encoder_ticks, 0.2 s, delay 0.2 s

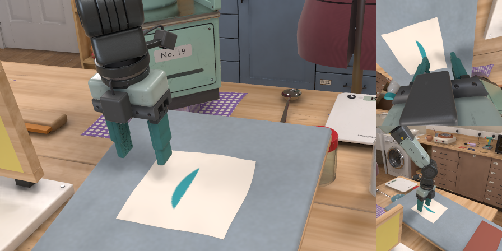R joints -55 47 20 101 -15 43 39, 148 409 140, -12 -11 -99, 67 -74 0, 54. Camera 317 1065 508, -31 -84 -45, -92 37 -7
1422,2584,2272,3200,1882,2536,2491,54

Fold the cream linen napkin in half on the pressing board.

1416,2622,2270,3183,1868,2524,2472,54
